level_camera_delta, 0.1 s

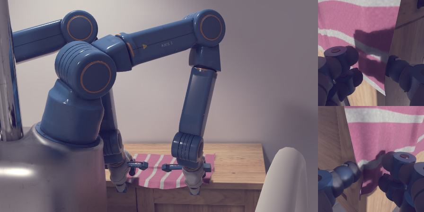R 89 484 1293, 15 68 72, 13 -73 67, 20, tips 0 -23 116, 15 21 118, -15 20 118. L -128 484 1334, 13 72 68, -14 69 -71, 22, tips 0 23 116, 15 -22 117, -15 -21 117. Camera 496, -1 19 98, 100 5 0

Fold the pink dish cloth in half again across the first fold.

R500495502490500502491t500505500i500495500m500495500 L501496501491500502491t500496500i500504500m500505500
